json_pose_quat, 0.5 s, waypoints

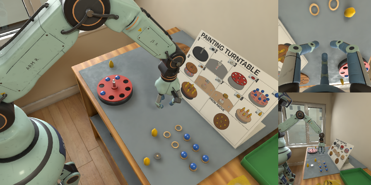R 540 -74 101, 0 0 -100, -74 67 1, 34, tips 0 -25 146, 21 12 147, -22 13 147. Base. Camera 152 -520 844, 33 56 -76, 86 -52 -1
{"arm": {"position": [0.540, -0.074, 0.101], "rotation": [0.001, 0.404, -0.915, -0.003], "gripper": 0.034, "thumb": [0.000, -0.025, 0.146], "index": [0.021, 0.012, 0.147], "middle": [-0.022, 0.013, 0.147]}, "base": [0.000, 0.000, 0.000]}

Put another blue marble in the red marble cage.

{"arm": {"position": [0.555, -0.194, 0.091], "rotation": [0.001, 0.401, -0.916, 0.002], "gripper": 0.033}}
